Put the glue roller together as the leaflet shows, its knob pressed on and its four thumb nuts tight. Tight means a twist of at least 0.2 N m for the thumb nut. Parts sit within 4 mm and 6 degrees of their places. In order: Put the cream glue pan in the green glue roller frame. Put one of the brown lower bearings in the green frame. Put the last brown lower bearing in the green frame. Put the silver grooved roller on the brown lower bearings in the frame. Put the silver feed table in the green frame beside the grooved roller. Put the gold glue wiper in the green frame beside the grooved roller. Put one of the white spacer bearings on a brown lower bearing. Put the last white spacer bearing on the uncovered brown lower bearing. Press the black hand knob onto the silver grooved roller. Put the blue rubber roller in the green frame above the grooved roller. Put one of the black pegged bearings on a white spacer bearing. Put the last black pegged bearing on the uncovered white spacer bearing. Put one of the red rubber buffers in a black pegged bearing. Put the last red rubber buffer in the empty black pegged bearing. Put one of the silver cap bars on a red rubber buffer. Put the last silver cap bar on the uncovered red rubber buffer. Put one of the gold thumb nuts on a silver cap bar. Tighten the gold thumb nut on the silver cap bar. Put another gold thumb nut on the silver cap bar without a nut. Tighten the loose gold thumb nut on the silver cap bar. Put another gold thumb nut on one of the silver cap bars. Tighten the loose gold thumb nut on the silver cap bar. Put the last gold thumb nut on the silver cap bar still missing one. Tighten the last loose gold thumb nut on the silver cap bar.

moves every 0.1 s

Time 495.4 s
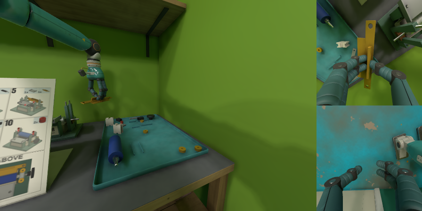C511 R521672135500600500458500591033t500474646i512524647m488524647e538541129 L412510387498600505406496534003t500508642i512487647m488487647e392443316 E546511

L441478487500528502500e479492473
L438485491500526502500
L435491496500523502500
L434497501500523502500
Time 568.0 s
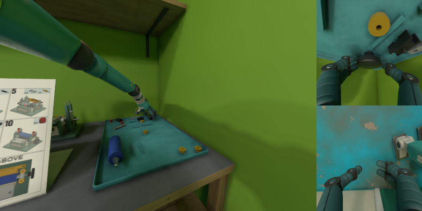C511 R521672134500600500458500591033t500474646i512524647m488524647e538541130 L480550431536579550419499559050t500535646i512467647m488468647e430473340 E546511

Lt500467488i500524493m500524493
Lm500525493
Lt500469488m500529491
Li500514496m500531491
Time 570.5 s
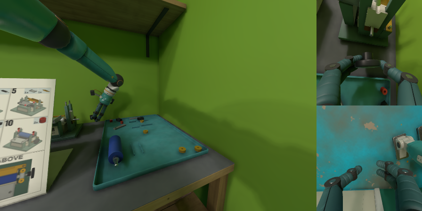C511 R521672134500600500458500591033t500474646i512524647m488524647e538541129 L404540393443582489455481587042t500530645i512477645m488467646e416458336 E546511

L475504488491501510500
L486502492494501506500
L494500497
hold
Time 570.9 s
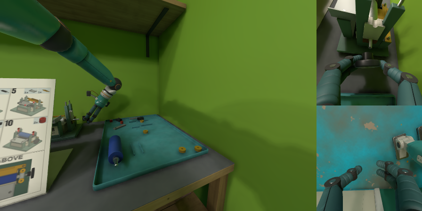C511 R521672135500600500458500591033t500474646i512524647m488524647e538541129 L398540390438576484457484589042t500530645i512477645m488467646e417460336 E546511

hold
hold
L498500500501502499500i500512497m500531490
L495500499503505498500
L494500499503505497500
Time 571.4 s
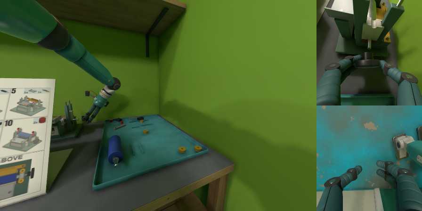C511 R521672134500600500458500591033t500474646i512524647m488524647e538541129 L397541390438578488460483590042t500530645i512477645m488467646e414458335 E546511

L495501499502504497500
L497501500501503498500
hold
hold
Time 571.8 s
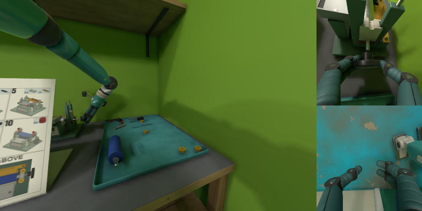C511 R521672134500600500458500591033t500474646i512524647m488524647e538541129 L395541390440580492464482591042t500530645i512477645m488467646e411457333 E546511

L500499499501501499500
L499498499501501498500
L497498499501501499500
L497499499
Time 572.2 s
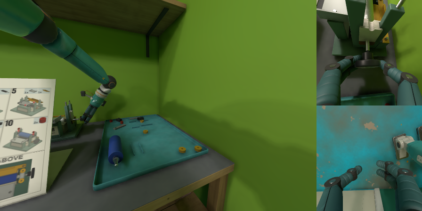C511 R521672135500600500458500591033t500474646i512524647m488524647e538541130 L395540390441581494465481592042t500530645i512477645m488467646e409456332 E546511

L496500499
L496500499
L496500499
L497500498
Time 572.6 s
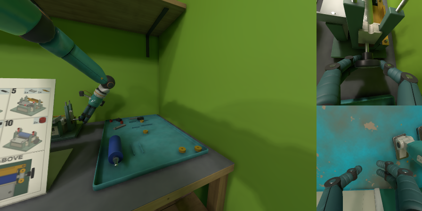C511 R521672134500600500458500591033t500474646i512524647m488524647e538541129 L394540389441581494465481592042t500530645i512477645m488467646e408455331 E546511

hold
Li500511498
hold
hold
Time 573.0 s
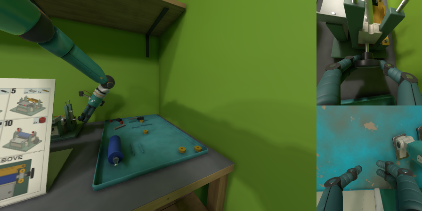C511 R521672134500600500458500591033t500474646i512524647m488524647e538541129 L393540389441581494465481592042t500530645i512477646m488467646e408455331 E546511

L500501500
L502501500
L504500501
L506499503
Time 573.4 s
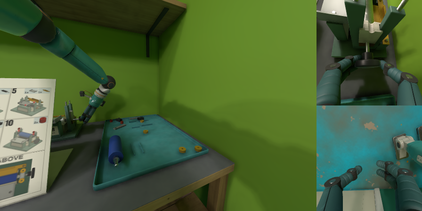C511 R521672135500600500458500591033t500474646i512524647m488524647e538541130 L395541390441580494465481592042t500530645i512477646m488467646e409456332 E546511

L505500503
L503500502
hold
L501500500
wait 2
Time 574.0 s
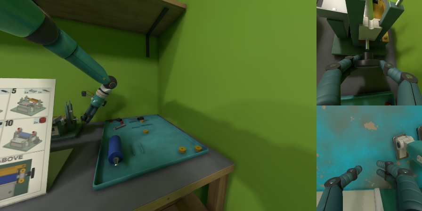C511 R521672135500600500458500591033t500474646i512524647m488524647e538541129 L396541390441580494465481592042t500530645i512477646m488467646e410456332 E546511

L498501499
L497501497499500501500
L496501497
L497500499
